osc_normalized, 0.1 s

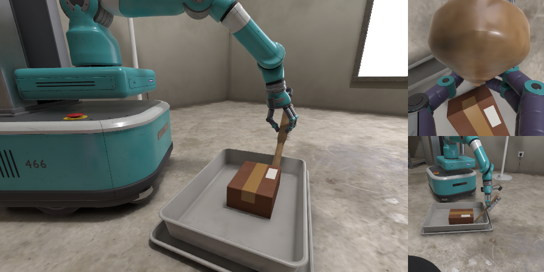R 628 36 160, 26 0 -96, 68 -71 19, 22, tips 0 -19 122, 10 18 122, -10 16 122. Camera 388 -592 333, -4 95 -30, 100 3 -2

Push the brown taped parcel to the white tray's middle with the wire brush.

[0.009, 0.006, -0.014, 0.027, -0.016, 0.005, 0.87, 0.000, 0.000, 0.000, 0.000, 0.000, 0.000, 0.000, 0.000, 0.000]
